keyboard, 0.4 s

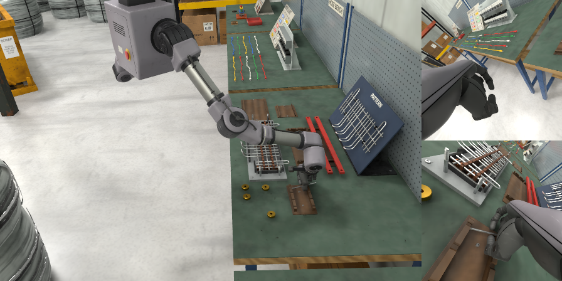R 306 953 1145, -1 100 -7, 6 7 100, 5, tips 16 32 108, 22 60 109, 5 44 74, -11 40 66, -27 38 59. L -170 762 2014, 0 100 0, -47 0 -88, 2, tips 15 -34 108, 22 -59 109, 5 -43 74, -11 -40 66, -27 -38 60. Base. Camera 955, -4 52 85, 100 7 0

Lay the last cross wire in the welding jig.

R> x5 thumb 1 4 0 index 0 -5 0
